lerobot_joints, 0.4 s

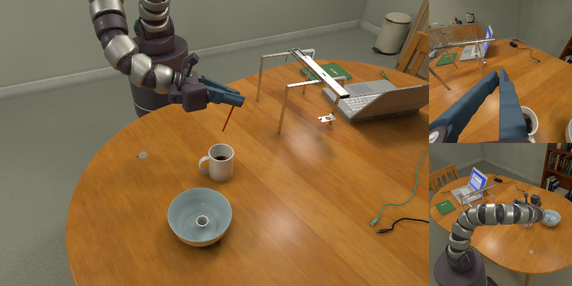R joints -4 13 30 21 26 22 53, 621 104 246, 31 89 -34, 95 -29 10, 4. Torso joints 110. Camera 1310 -276 786, -68 29 -68, 39 92 0
{"j1.pos": -4.4, "j2.pos": 13.1, "j3.pos": 30.3, "j4.pos": 20.6, "j5.pos": 26.3, "j6.pos": 22.0, "j7.pos": 52.6, "grip.pos": 4, "t1.pos": 109.6}

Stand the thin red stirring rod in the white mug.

{"j1.pos": -4.8, "j2.pos": 17.0, "j3.pos": 29.2, "j4.pos": 17.8, "j5.pos": 41.0, "j6.pos": 24.2, "j7.pos": 52.6, "grip.pos": 0, "t1.pos": 110.7}
